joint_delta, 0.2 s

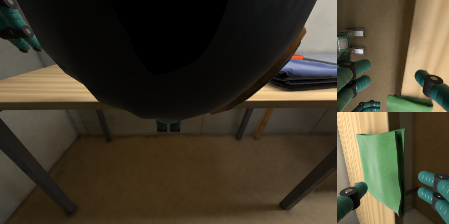R joints 116 23 -109 129 -148 105 140, 438 -1 32, 84 -1 -55, -55 0 -84, 65, tips 0 -41 145, 12 40 146, -12 40 146. L joints 107 80 -72 112 106 -89 -120, 459 231 143, -5 -7 -100, 100 6 -6, 56, tips 0 37 145, 12 -36 147, -12 -36 147. Torso joints 406. Base. Head 0 32. Camera 188 0 155, 85 0 -53, 0 -100 0

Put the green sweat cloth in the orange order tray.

R508446431472468523566501t500500500i500500500m500500500 L500500500500500500500499i500500500m500500500 B500500500
